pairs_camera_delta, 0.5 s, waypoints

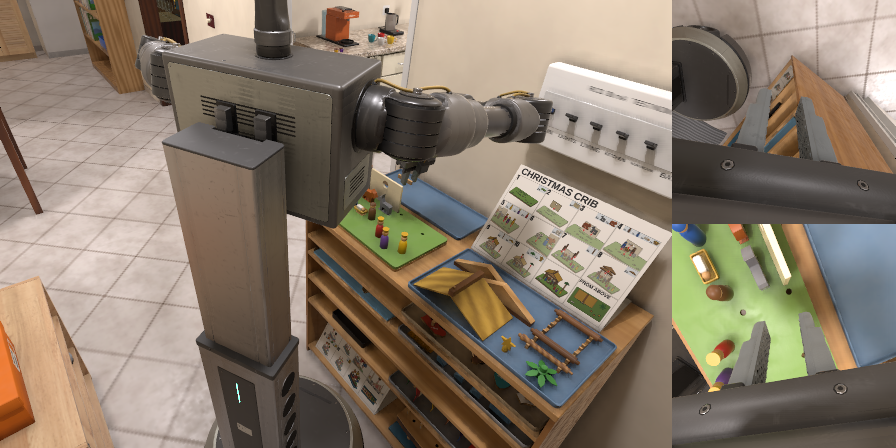R 233 -142 1340, -10 56 82, 90 -31 31, 28. L -312 -185 1456, -3 80 60, 47 -51 72, 25. Base. Camera 862, 4 -80 -59

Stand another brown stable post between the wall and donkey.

R: position x=+142 y=+128 z=-95 rotation rx=-17.3 ry=+3.5 rz=-10.3 | L: position x=+0 y=+0 z=+0 rotation rx=+0.1 ry=+0.0 rz=+0.0 | base forward=+0 left=+0 turn_left=+0.0
